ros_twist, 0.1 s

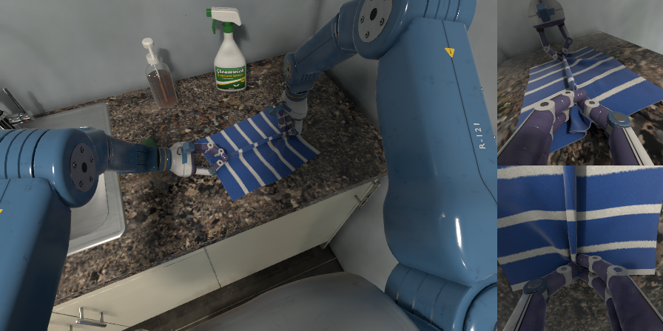R 614 -358 18, 6 -2 -100, 99 13 6, 0, tips 0 -9 145, 12 3 146, -12 2 147. L 581 -130 22, -6 -91 -40, -94 19 -29, 0, tips 0 4 146, 12 1 145, -12 -6 148. Camera 146 -27 631, 52 -22 -82, -38 -92 1

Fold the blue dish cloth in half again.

right_twist: {linear: {x: -0.006, y: -0.009, z: 0.062}, angular: {x: -0.01, y: 0.08, z: -0.06}}
right_gripper: {position: 0.000}
right_thumb: {thumb_x: 0.000, thumb_y: 0.000, thumb_z: 0.000}
right_index: {index_x: 0.000, index_y: 0.000, index_z: 0.000}
right_middle: {middle_x: 0.000, middle_y: 0.000, middle_z: 0.000}
left_twist: {linear: {x: 0.002, y: 0.001, z: 0.055}, angular: {x: 0.15, y: 0.40, z: 0.12}}
left_gripper: {position: 0.000}
left_thumb: {thumb_x: 0.000, thumb_y: 0.000, thumb_z: 0.000}
left_index: {index_x: 0.000, index_y: 0.000, index_z: 0.000}
left_middle: {middle_x: 0.000, middle_y: 0.000, middle_z: 0.000}
